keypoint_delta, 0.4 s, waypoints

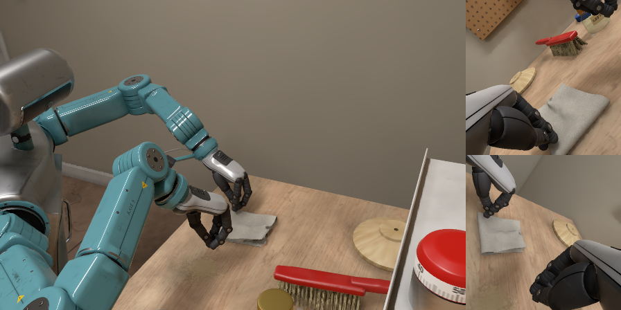R -72 550 670, 0 100 0, 95 0 31, 0, tips 14 47 123, 22 51 125, 6 51 124. L -22 608 866, 14 99 -8, -86 17 48, 0, tips 13 -52 122, 21 -45 124, 3 -49 126. Camera 642, -2 48 88, 100 5 0

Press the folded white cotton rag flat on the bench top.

R500500500496500499504500502t506532481i497477488m499490495 L509488484t502509502i500495502m501499499
